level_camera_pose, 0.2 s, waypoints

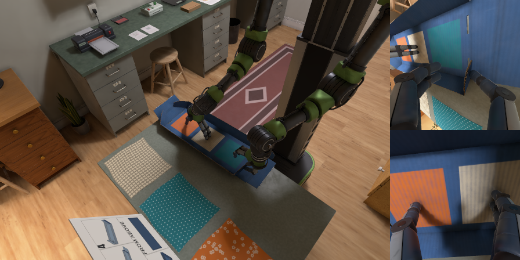R -51 934 786, 0 100 -1, 74 0 -67, 126, tips 0 -76 145, 12 74 146, -12 74 146. L 148 881 548, -33 84 44, 50 55 -67, 53, tips 0 36 145, 12 -34 147, -12 -34 147. Base. Camera 950, -5 77 64, 100 7 0
R487734447500600499574500433126t500500500i500500500m500500500 L537720387467584544550555433053t500500500i500500500m500500500 B500500500

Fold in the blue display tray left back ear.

R487736447501600500574499433119t500505502i500495502m500494502 L532720391465584541555554437053t500499500
